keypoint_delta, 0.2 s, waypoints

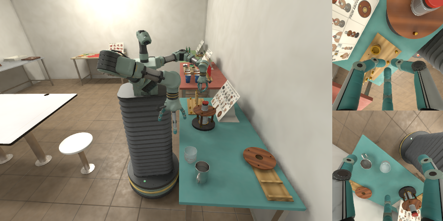R 19 492 711, 0 100 0, -8 0 100, 142, tips 0 -82 147, 71 41 147, -71 41 147. L 310 605 1374, 1 100 0, -44 0 -90, 14, tips 0 17 143, 12 -7 142, -12 -7 142. Base. Camera 867, -2 50 86, 100 4 0

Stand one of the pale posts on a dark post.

R500500500m500500500 L498527562498500479503500523t500509504i510494505m490494505 B500500500
